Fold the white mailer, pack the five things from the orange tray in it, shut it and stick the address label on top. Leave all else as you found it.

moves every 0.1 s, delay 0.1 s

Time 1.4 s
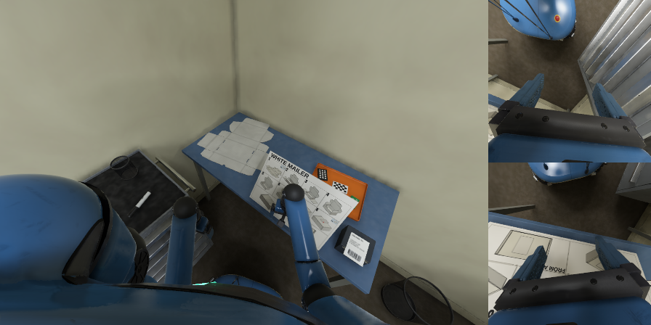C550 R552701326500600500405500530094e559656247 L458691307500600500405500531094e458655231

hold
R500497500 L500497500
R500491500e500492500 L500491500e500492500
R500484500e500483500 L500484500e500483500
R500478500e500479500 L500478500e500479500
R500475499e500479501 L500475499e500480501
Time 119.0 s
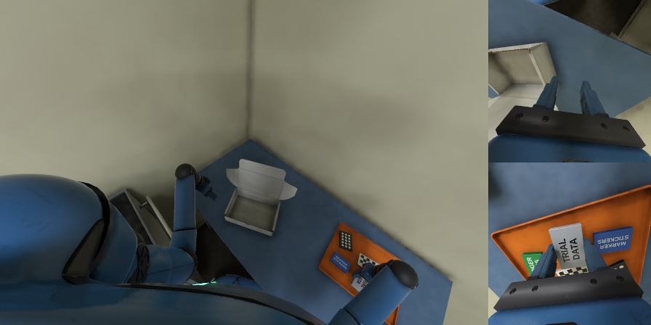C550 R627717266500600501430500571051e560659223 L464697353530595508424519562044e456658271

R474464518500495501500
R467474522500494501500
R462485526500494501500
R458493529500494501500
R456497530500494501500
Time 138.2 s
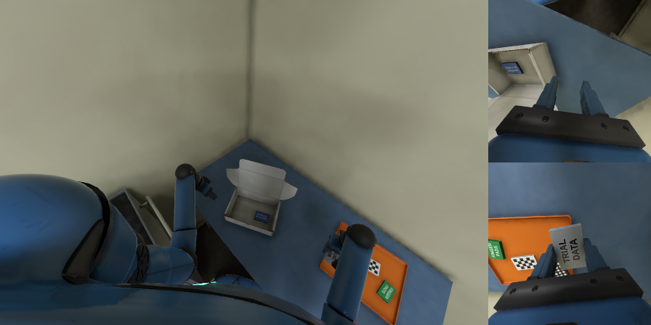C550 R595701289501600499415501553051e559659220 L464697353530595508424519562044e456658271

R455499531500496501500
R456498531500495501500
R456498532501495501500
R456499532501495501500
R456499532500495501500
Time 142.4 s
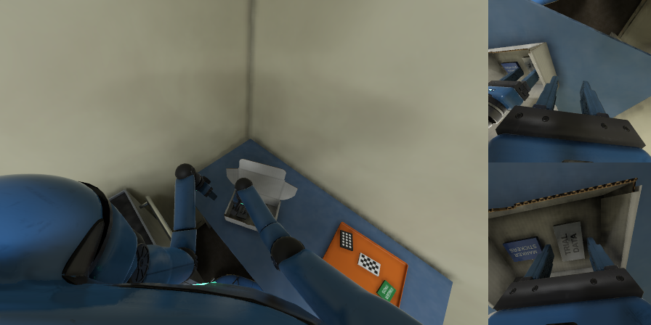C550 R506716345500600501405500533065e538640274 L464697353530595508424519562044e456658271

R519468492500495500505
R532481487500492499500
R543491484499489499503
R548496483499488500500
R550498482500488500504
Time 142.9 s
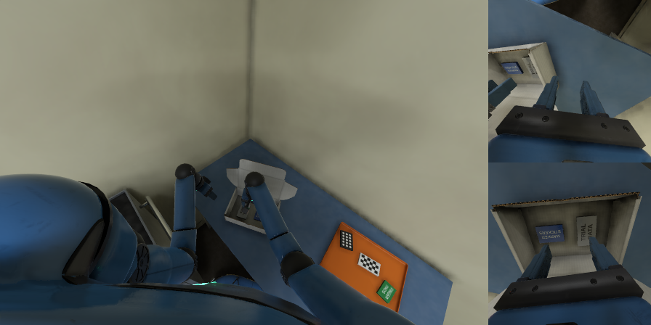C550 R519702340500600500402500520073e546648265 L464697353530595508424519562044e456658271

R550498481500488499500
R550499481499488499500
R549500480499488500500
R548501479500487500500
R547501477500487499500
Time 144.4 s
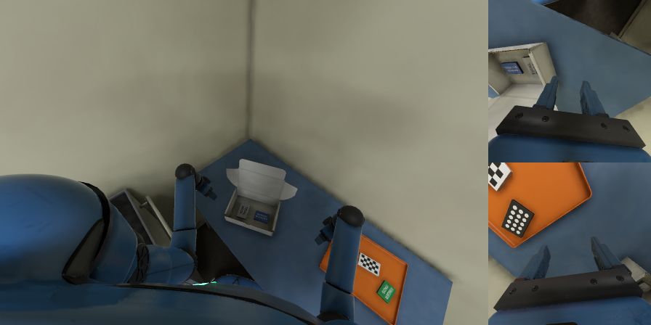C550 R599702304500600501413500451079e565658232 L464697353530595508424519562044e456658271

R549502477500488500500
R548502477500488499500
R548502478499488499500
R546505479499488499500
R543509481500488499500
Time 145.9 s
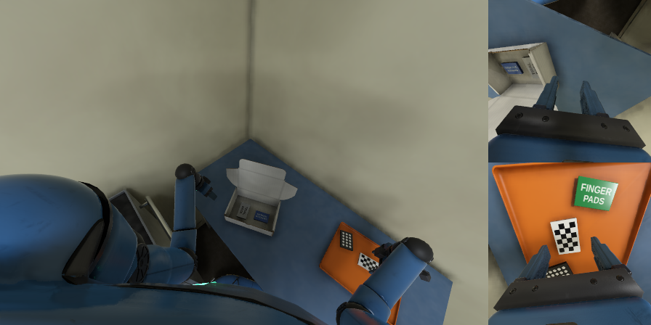C550 R645713281500600500445500417079e579656236 L464697353530595508424519562044e456658271

R501503500
R503509502501502500500
R504515504
R502521503500501500500
R501524501
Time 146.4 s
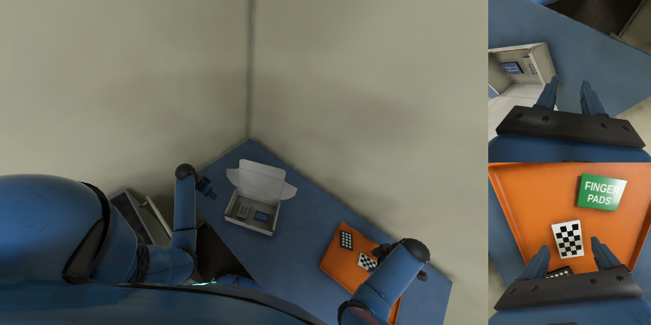C550 R647719282500600501443501418079e580656237 L464697353530595508424519562044e456658271

R500518500
R500510500
R499504500
hold
R500501500
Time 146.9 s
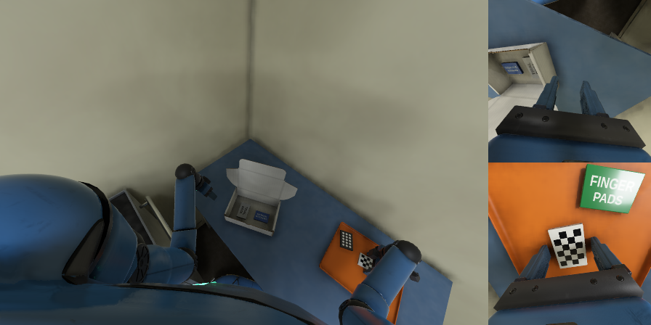C550 R647726282500600500443500418079e581656237 L464697353530595508424519562044e456658272

R500501500500500500460
R500501499500500500460
R500501500500500500460
hold
R500501500500500500460
R500501499500500500490
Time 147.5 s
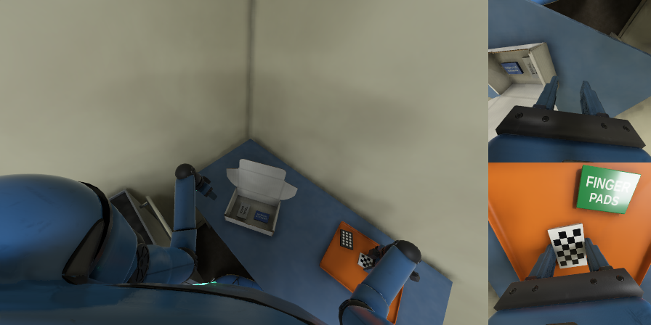C550 R647726283500600500443500418056e581656238 L465697353530595508424519562044e457658272

R500501499500500500490
R500501500500500500490
hold
hold
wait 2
R500495499
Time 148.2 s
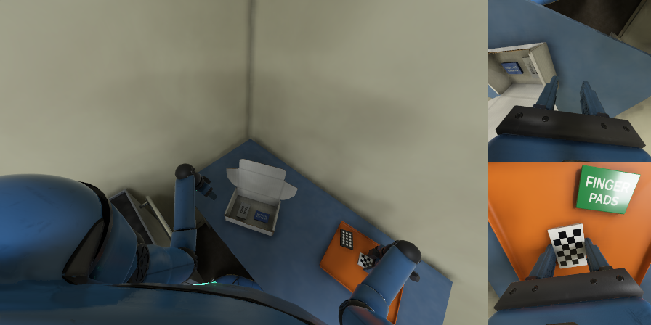C550 R647726283500600500443500418055e581656237 L464697353530595508424519562044e456658272

R500487500
R497475502
R491466504500499500500
R482462508500498500500
R475463512500497501500
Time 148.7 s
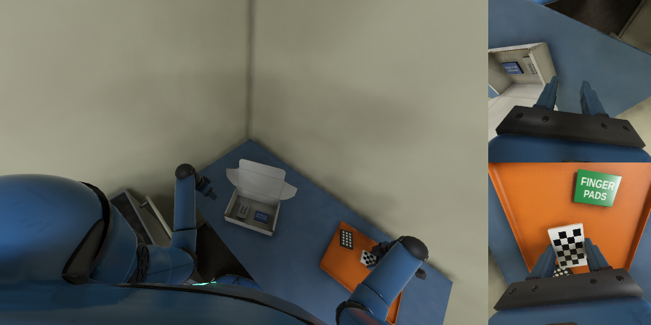C550 R644713284501600501444501417055e579656236 L464697353530595508424519562044e456658271

R468471516500497501500
R462481518500497501500
R457491520500497501500
R454497521500497501500
R453498521500497500500
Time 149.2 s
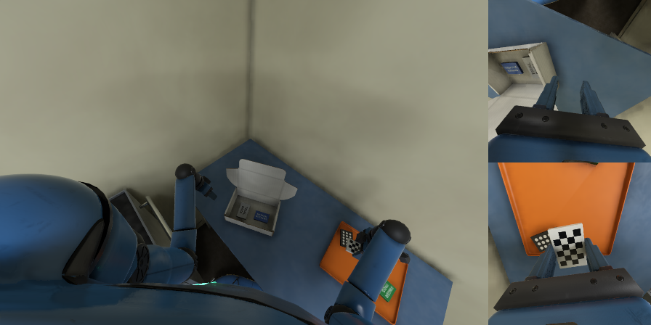C550 R623702293500600500449500414055e571658235 L464697353530595508424519562044e456658271

R452499521500497500500
R452499521500497501500
R452500521500496501500
R453500522500496501500
R453499522501497501500
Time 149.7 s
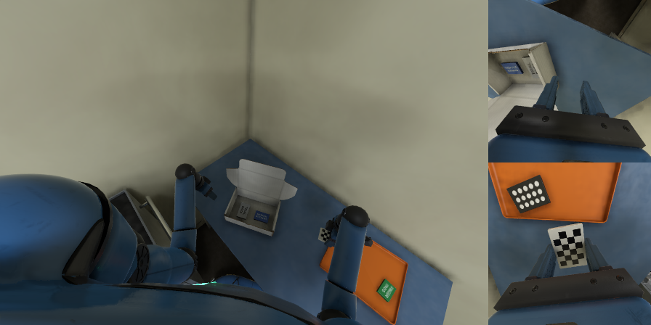C550 R597702305501600500455500411055e565658233 L464697353530595508424519562044e456658271

R453498522501497501500
R452499523500497501500
R452500523500497500500
R453500522500497500500
R453499522500497501500
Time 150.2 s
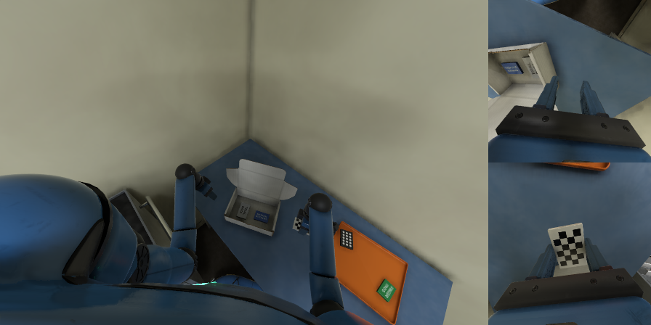C550 R571701318501600500460500408055e563658238 L464697353530595508424519562044e456658271

R454499523500497501500
R454500523501497501500
R453500523501497501500
R454502522500497500500
R456506521500497500500
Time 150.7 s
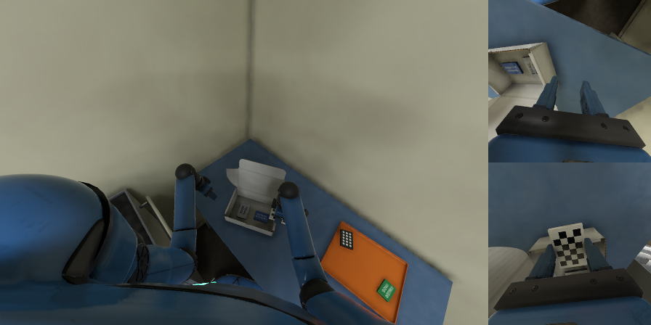C550 R545701330500600500465500406055e557655250 L464697353530595508424519562044e456658271

R463516517
R472526513500499501500
R483533508
R492534504
R498529501
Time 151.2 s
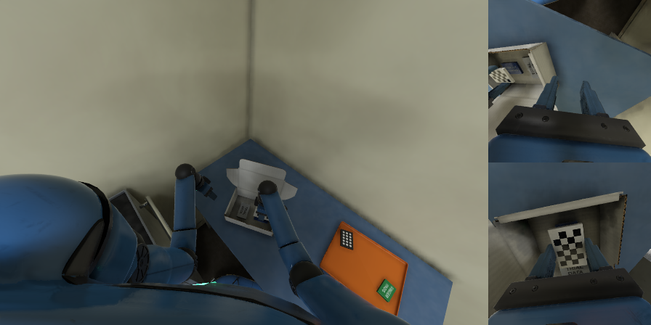C550 R530714337500600499468499405055e551651260 L464697353530595508424519562044e456658271

R500521500
R501513500501500500500
R501506500
hold
R500500500
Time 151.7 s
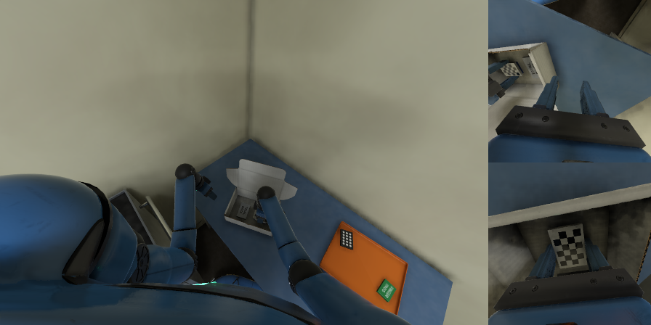C550 R529723337500600500468500405055e550650261 L464697353530595508424519562044e456658271

hold
hold
R500500500500500500515
R500500500500500500514
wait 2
R500498499
R500492499
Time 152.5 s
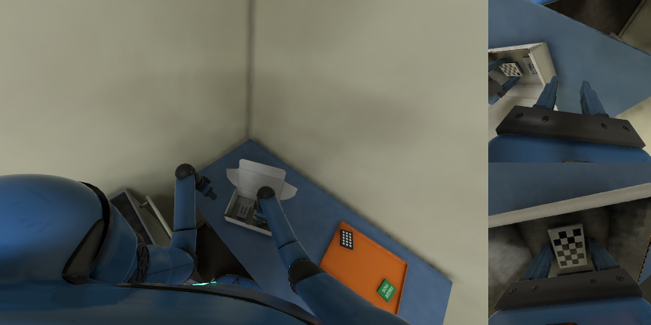C550 R529723338500600500468500405069e550650261 L464697353530595508424519562044e456658271

R500484500
R500471499
R502461498500500500507
R511462493500501500500
R522470487499503500518
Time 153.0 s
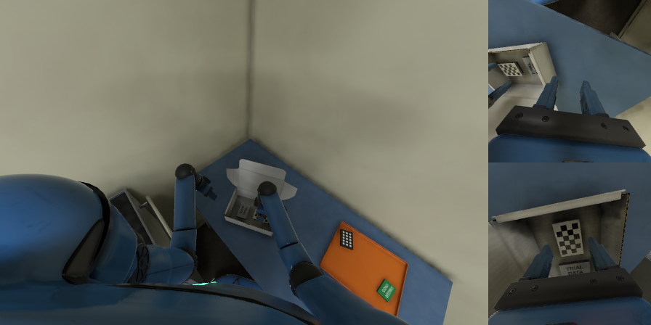C550 R530711337500600501468501405069e551651259 L464697353530595508424519562044e456658271

R533482481499504500500
R541492476500505500521
R544498472500506500500
R544499470499506500500
R543500468499506499500
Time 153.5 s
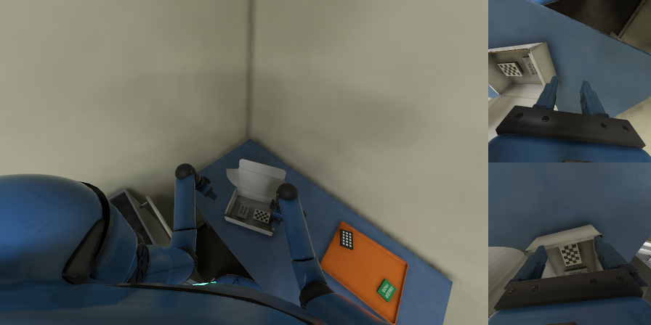C550 R548701326499600501460501408091e558656247 L464697353530595508424519562044e456658271

R543501467500506499500
R543502467500505499500
R543502468499505499500
R543502470499506500500
R544502472500506500500
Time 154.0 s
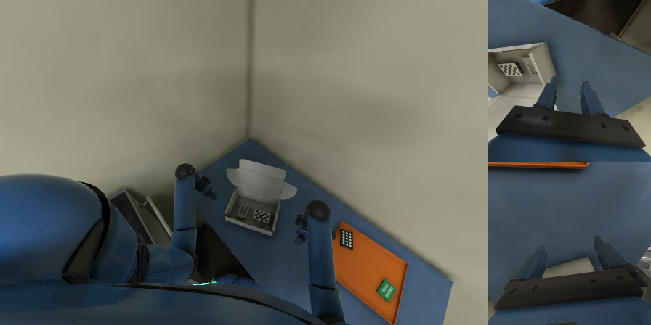C550 R572702308500600501450500413091e562659230 L464697353530595508424519562044e456658272

R545502472500506499500
R544501471499506499500
R545501471499506499500
R546501471500506499500
R546501471500505499500
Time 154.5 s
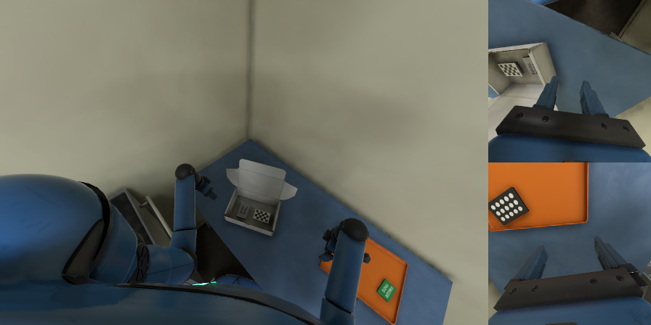C550 R596702292499600501441500419091e560659222 L464697353530595508424519562044e456658271

R545501471499505499500
R545501471499506499500
R546502471499506499500
R547501472499506499500
R546501472499506499500
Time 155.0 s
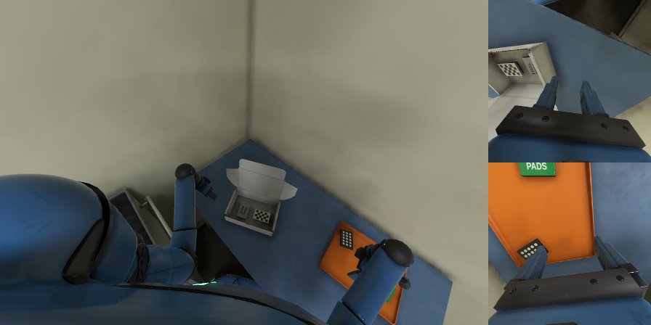C550 R622703276500600501433500426091e562659224 L464697353530595508424519562044e456658271

R544503473500506499500
R541507474500506500500
R537513476499505500500
R533518480499505499500
R525518485500504499500
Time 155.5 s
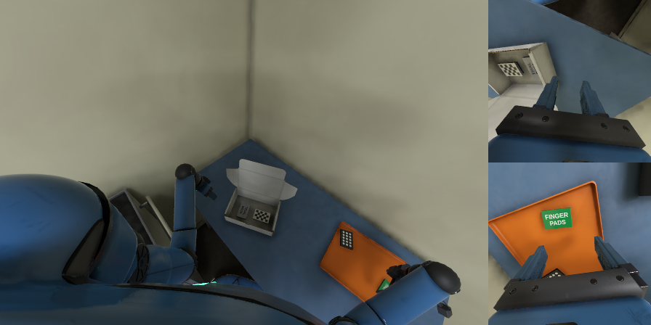C550 R644706262499600501425500434091e572658229 L464697353530595508424519562044e456658271

R517515490500503499500
R508511495
R502506499
hold
R500500500
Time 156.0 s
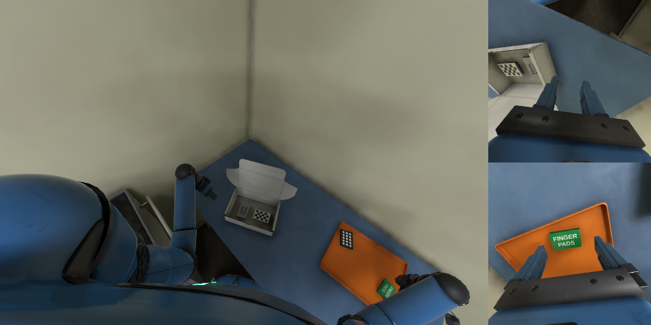C550 R652714257500600501422500438091e577657229 L464697353530595508424519562044e456658271

hold
hold
R503506504499501500500
R506513508
R504520506500501500500
R502525502
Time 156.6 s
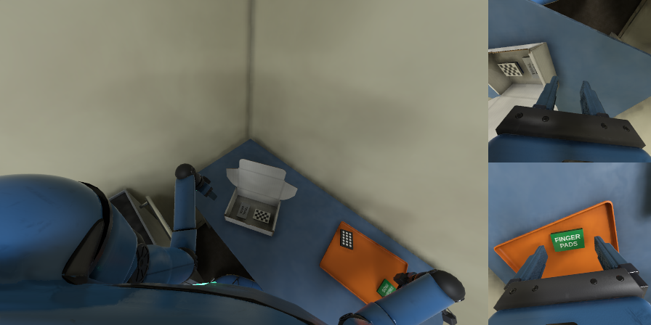C550 R654717259500600500421500438091e579657230 L464697353530595508424519562044e456658272

R500520501
R499512500
hold
R500501499
R500501500500500500460
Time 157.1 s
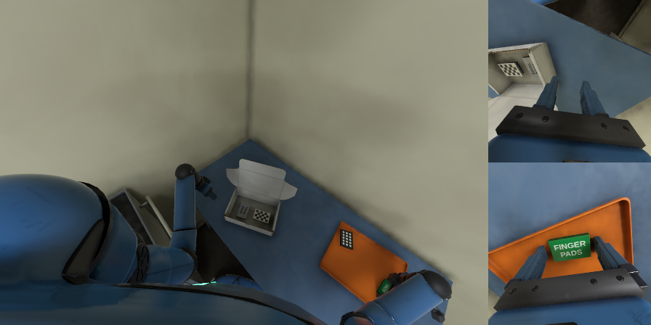C550 R654726259500600500421500439091e580657231 L464697353530595508424519562044e456658272

R500501500500500500460
R500501500500500500460
hold
R500501500500500500460
R500501500500500500460
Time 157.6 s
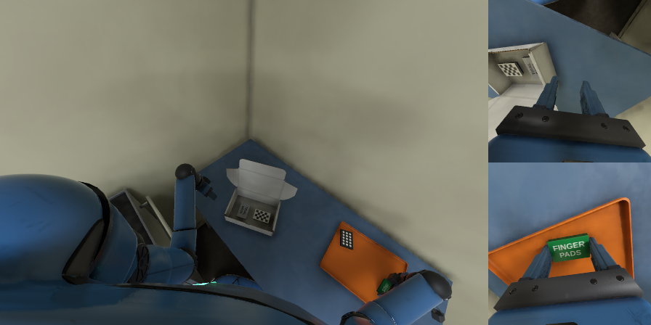C550 R654726259500600500421500439069e580657231 L465697353530595508424519562044e456658272

R500501500500500500490
R500501500500500500490
R500501500500500500490
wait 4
R500495500
R499487500
R496474502500499500500
R491465506500498500500
